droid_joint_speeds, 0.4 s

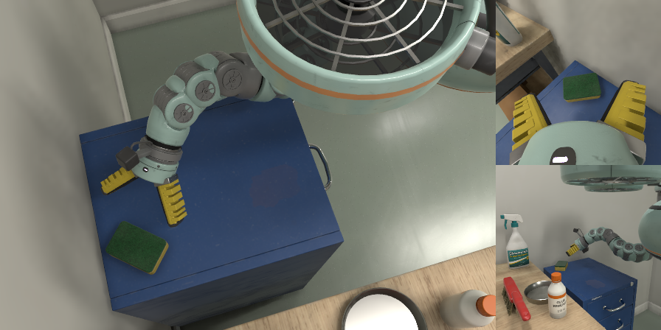R joints -54 8 -31 26 154 27 -45, 329 509 114, -4 82 -56, 100 5 0, 87. Torso joints 524. Camera 63 612 898, 17 -31 -94, -88 -48 -1

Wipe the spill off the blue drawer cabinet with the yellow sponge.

done
